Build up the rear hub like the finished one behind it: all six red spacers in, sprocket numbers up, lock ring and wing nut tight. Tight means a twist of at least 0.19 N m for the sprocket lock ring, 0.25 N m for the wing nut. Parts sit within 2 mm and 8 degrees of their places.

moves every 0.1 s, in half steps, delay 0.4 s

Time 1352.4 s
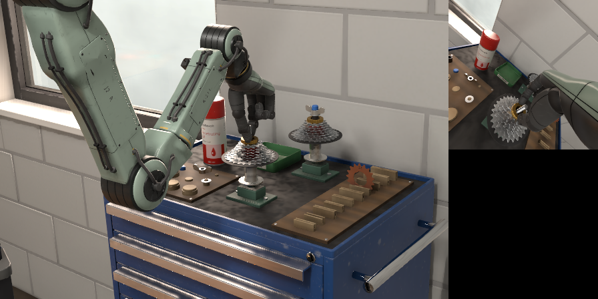C520 R511628641500600502551498586007t514539647i524576649m508553584r486549575e459622555

Rt488491502i512499500
Rt481497502i518493500
Rt479501501i517490500
Rt487503500i509490500
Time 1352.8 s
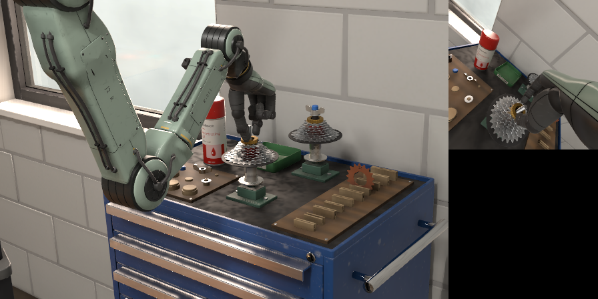C520 R511628641500600502552499586014t517537647i520586649m508553584r486549575e459622555

Rt500509500i500491500
Rt507510500i495490498
Rt508509500i494491498
Rt508505501i496495499
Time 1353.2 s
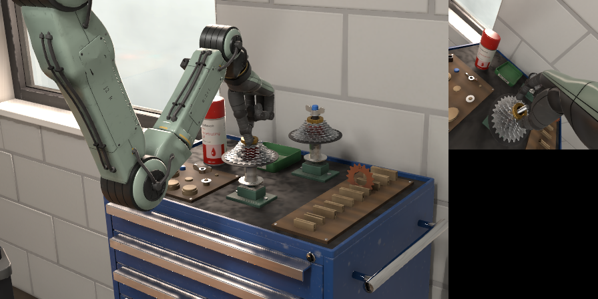C520 R510629641500600501552499586015t499533649i540581650m508553584r486549575e459622555

Rt509503501i495496499
Rt510502500i493497498
Rt513501500i492498498
Rt515501499i491498498
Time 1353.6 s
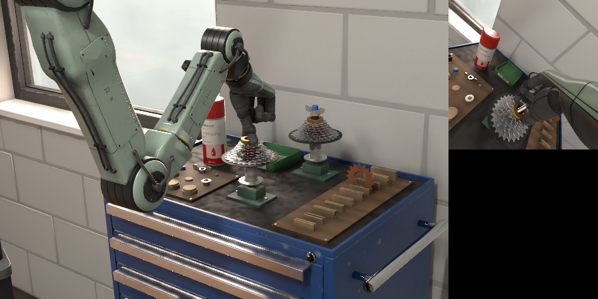C520 R511630640500600501552499586004t498540649i540574650m508553584r486549575e459622555

Rt516502499i490497498
Rt516503499i491497499
Rt513503499i493498499
hold
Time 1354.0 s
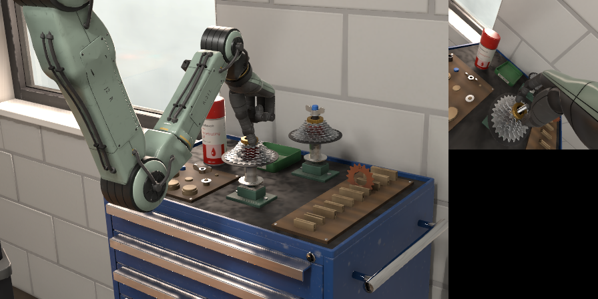C520 R511629641500600501551499586008t501538648i535577650m508553584r486549575e459622555

Rt503489502i497509501
Rt503486502i498512502
Rt500487502i501511502
Rt492489502i509503500
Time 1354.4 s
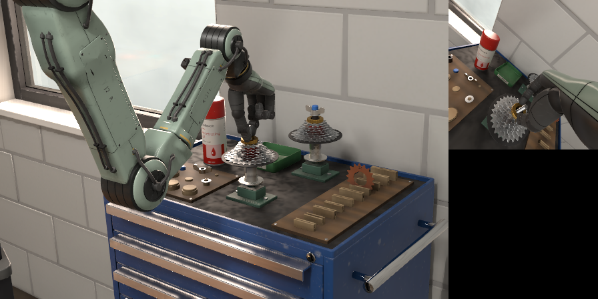C520 R511628641500600502551498586007t516539647i523577648m508553584r486549575e459622555

Rt484495502i517496500
Rt479500502i518491500
Rt482502501i512490500
Rt495507499i504491499
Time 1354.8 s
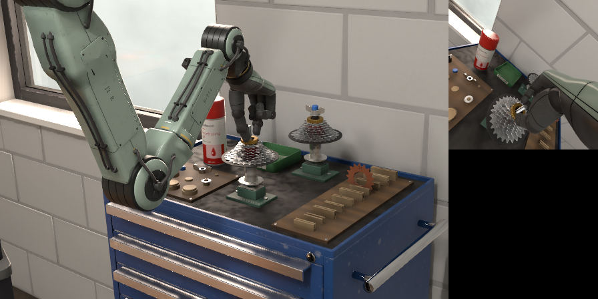C520 R511628641500600502552499586015t517536647i521587650m508553584r486549575e459622556

Rt505510500i497490499
Rt508510500i494490498
Rt508505501i495494499
Ri495496498
